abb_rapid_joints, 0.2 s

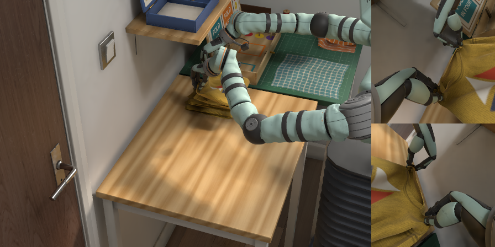R joints 80 39 -52 62 88 -57 6, 717 -110 103, 19 3 -98, 72 67 15, 0, tips 14 31 105, 19 41 105, 4 38 105. L joints 72 21 -36 73 50 -85 55, 688 30 105, 18 2 -98, -95 28 -16, 0, tips 14 -29 106, 19 -42 105, 7 -41 107. Torso joints 189. Base. Camera -100 1563 1268, 38 -69 -61, -88 -47 -1
T_ROB_R: MoveAbsJ [79.6,38.9,-52.1,62.3,87.9,-57.4,5.8], vmax, fine, tool0;
T_ROB_R: g_MoveTo 0.0;
T_ROB_R: Set_thumb [13.6,31.2,105.3];
T_ROB_R: Set_index [19.2,40.8,105.1];
T_ROB_R: Set_middle [4.4,38.4,104.9];
T_ROB_L: MoveAbsJ [72.5,20.6,-35.9,73.0,49.8,-84.8,55.3], vmax, fine, tool0;
T_ROB_L: g_MoveTo 0.0;
T_ROB_L: Set_thumb [14.4,-28.9,105.5];
T_ROB_L: Set_index [19.5,-41.6,105.4];
T_ROB_L: Set_middle [7.0,-41.1,107.0];
Set_torso [188.8];
Set_base [0.0,0.0,0.0];

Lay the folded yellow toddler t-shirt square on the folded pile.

T_ROB_R: MoveAbsJ [79.6,38.4,-52.1,61.4,87.7,-56.9,5.1], vmax, fine, tool0;
T_ROB_R: Set_thumb [14.8,53.4,96.2];
T_ROB_R: Set_index [15.6,26.8,99.1];
T_ROB_R: Set_middle [4.4,33.5,102.2];
T_ROB_L: MoveAbsJ [72.4,20.6,-36.0,72.5,49.3,-84.0,54.9], vmax, fine, tool0;
T_ROB_L: Set_thumb [15.4,-53.5,95.6];
T_ROB_L: Set_index [16.1,-28.3,99.2];
T_ROB_L: Set_middle [3.8,-31.4,101.5];
Set_base [0.0,-0.2,0.0];
